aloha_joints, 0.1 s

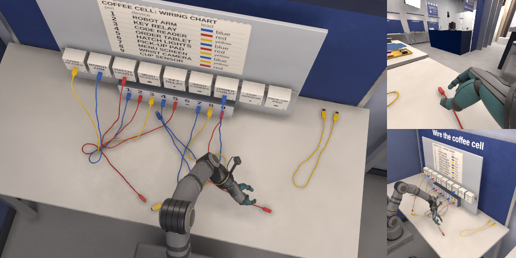R joints -21 32 -24 109 140 -70 14, 408 -173 80, 28 -64 -71, -92 -40 0, 15, tips 13 20 104, 13 59 106, 5 37 62. Torso joints 508. Base. Camera -35 -54 1755, 36 8 -93, 21 -98 0
[-0.360, 0.567, -0.423, 1.905, 2.436, -1.230, 0.243, 0.18, 0.013, 0.020, 0.104, 0.013, 0.059, 0.106, 0.005, 0.037, 0.062, 0.508, 0.000, 0.000, 0.000]

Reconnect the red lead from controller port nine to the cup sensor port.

[-0.302, 0.721, -0.412, 1.676, 2.624, -1.447, 0.320, 0.18, 0.013, 0.020, 0.104, 0.013, 0.058, 0.106, 0.005, 0.037, 0.062, 0.508, 0.000, 0.000, 0.000]
